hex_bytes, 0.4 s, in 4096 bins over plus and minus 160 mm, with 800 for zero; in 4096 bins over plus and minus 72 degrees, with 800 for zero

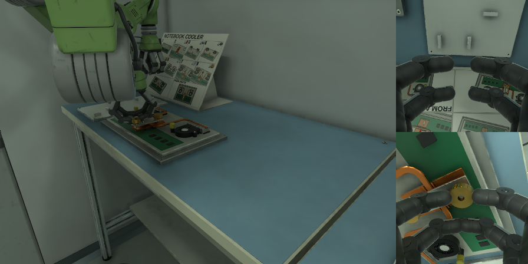R -180 244 679, 5 99 14, -96 9 -28, 19, tips 17 -17 131, 18 18 129, -18 4 130, -18 -6 130. L -185 177 1026, 0 100 0, -66 0 75, 15, tips 18 15 130, 18 -16 131, -18 -15 130, -18 15 130. Base. Camera 283, 0 39 92, 100 1 0

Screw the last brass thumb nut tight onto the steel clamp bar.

8597537F5870804DAFF8B8078077F47F380380B8008008008008008008047FF7FE800800800E10800800800800800800800800800800800800800800800
